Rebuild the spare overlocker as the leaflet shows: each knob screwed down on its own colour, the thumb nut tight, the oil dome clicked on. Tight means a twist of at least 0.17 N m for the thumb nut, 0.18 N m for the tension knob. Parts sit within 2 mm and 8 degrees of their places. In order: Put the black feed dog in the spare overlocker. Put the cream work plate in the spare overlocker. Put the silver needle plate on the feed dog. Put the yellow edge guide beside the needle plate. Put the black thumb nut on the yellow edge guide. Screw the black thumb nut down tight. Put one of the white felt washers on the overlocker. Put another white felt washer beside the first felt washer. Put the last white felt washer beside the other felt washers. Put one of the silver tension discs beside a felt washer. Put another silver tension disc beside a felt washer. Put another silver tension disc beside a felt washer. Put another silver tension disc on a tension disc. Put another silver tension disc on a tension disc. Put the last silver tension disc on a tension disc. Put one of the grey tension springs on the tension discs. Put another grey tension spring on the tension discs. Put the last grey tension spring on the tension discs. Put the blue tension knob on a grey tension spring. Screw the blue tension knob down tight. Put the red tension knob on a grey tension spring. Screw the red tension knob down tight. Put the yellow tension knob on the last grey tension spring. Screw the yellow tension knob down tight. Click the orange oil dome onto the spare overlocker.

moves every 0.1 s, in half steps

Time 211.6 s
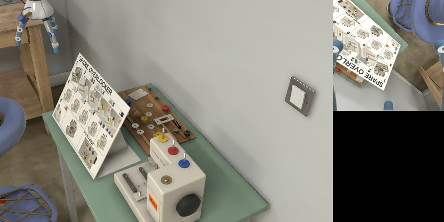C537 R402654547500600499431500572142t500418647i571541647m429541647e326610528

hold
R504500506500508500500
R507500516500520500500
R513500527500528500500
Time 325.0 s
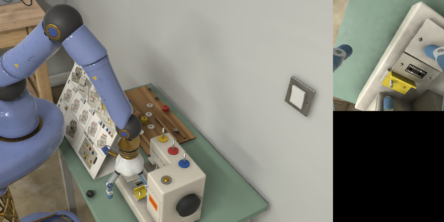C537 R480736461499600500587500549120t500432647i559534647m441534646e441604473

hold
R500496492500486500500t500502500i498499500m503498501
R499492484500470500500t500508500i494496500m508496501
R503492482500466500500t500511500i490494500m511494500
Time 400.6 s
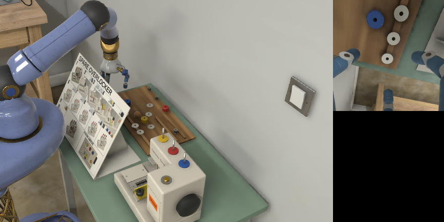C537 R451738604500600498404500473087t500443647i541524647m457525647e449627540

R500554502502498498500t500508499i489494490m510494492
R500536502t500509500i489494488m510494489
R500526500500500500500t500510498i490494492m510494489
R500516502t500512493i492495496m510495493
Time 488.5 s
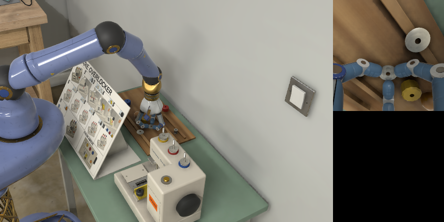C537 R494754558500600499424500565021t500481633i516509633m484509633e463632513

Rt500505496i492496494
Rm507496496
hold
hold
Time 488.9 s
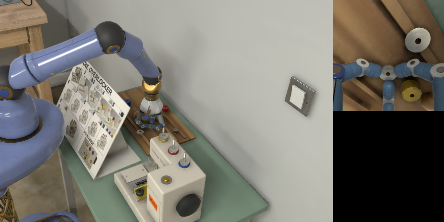C537 R494754558500600499424500565021t500481633i516509633m484509633e463632513

R500492500
R498484498
R498478498
R500474500
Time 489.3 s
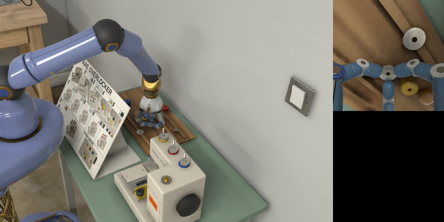C537 R494750558500600499424500565021t500481633i516509633m484509633e462630512

R500474500
R500480500
R500488500
hold
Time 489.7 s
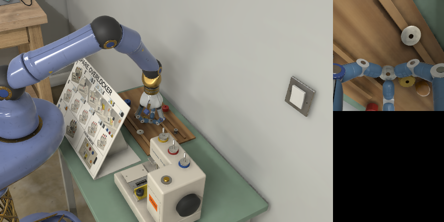C537 R494747558500600499424500565021t500481633i516509633m484509633e461627512

hold
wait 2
R509478474
R518456447
R521440433
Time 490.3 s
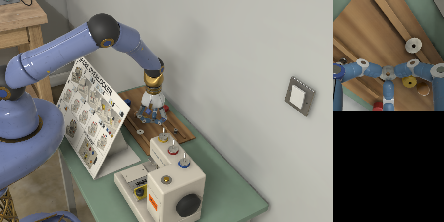C537 R497741551500600500424500565021t500481633i516509633m484509633e460624507

R521434431
R521432427
R519434425500502502500
R519436425
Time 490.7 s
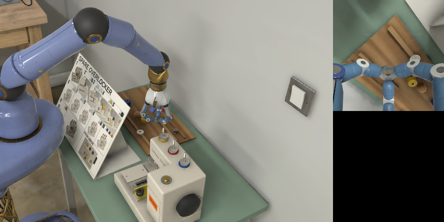C537 R501726534500600500424500565021t500481633i516509633m484509633e454614494

R517436425
R517434427
R519434425498502500500
R521434427m507495495
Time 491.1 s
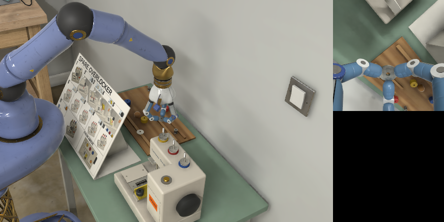C537 R505711518500600499425501566021t500481633i516509633m484509633e447606483

R523436427
R521440425
R517442423
R515442423500502502500
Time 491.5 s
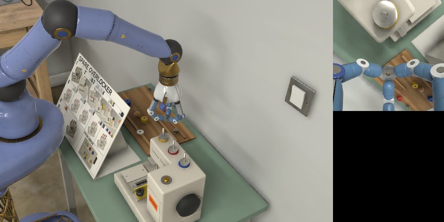C537 R509698501500600499425500566021t500481633i516509633m484509633e440602476

R517442421e479494465
R519448415
R517456411500498500500
R513472410
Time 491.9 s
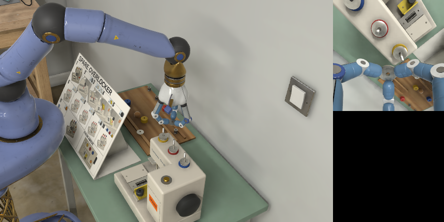C537 R512687482500600500425500566021t500481633i516509633m484509633e436601469

R509490412498496500500
R506516436
R503532468
R502524488
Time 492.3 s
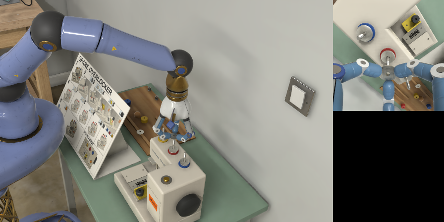C537 R513690470499600499424500565021t500481633i516509633m484509633e436604464

hold
R500500500
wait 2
R500502500
R498506498
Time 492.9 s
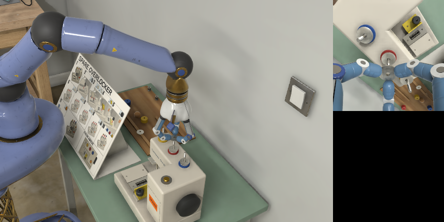C537 R513691470500600499424500565021t500481633i516509633m484509633e436604463

R498512498
R500516500
R502522500
R502528500
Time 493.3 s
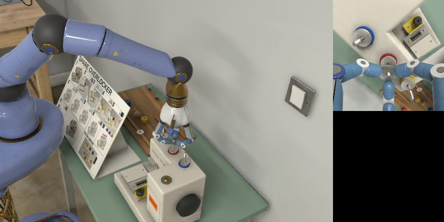C537 R513695470499600499424500565021t500481632i516509633m484509633e437605463

R502528500
R502526500
R502520500t500504498m508494494
R502512502t500503499i494497497m506495496
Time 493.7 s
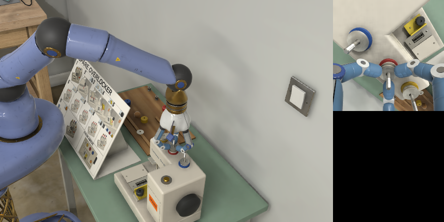C537 R513700470500600499424500565021t500481632i516509633m484509633e439607462

Rt500501500i498499499m502498499
Rt500499500i500501500m499500500
Ri501501500m498501500
Rt500497499i502501499m497502500
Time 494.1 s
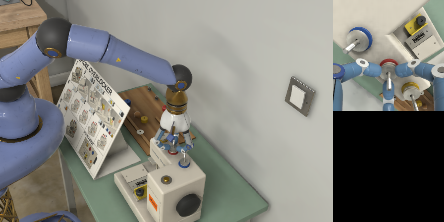C537 R514701470500600499424500565023t500480633i517510633m484510633e439608462

Rt500497500i502501500m497502500
Rt500494500i505503500m495503500
Rt500496500i505503500m495503500
hold
